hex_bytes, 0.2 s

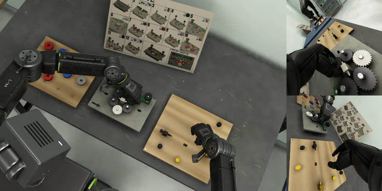R 290 1249 318, 0 100 -1, -30 0 95, 11, tips 13 23 104, 13 56 106, 5 36 63, -8 34 55, -18 33 50. L 58 1339 495, 2 100 -1, -87 3 48, 28, tips 12 -11 105, 13 -67 106, 5 -37 58, -8 -34 51, -18 -33 47. Base. Camera 1396, 7 93 36, 100 -8 0

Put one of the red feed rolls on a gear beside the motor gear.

800800800800800800DE4800800800800800800800800800800800800800800800802806758800800800A4E8008008008007EB8008008008128007F680E800800800800800800
